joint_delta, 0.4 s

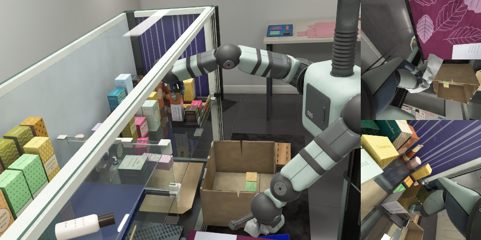R joints 117 1 -29 55 51 -73 48, 516 -473 454, -14 0 -99, -44 -90 7, 35, tips 14 13 105, 18 61 106, 3 61 106, -11 50 102. L joints 139 38 3 104 4 -60 94, 416 225 360, 4 -93 -37, 55 -29 78, 0, tips 8 -38 103, 18 -39 105, 3 -45 108, -10 -38 102. Torso joints 824. Base. Camera 702 966 1093, -11 -88 -46, -98 19 -11

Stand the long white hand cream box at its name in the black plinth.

R506507514506502511503485t501534489i500479493m500487496r500500500 Lt508474486i497516492m502516491r500500500 B500500500
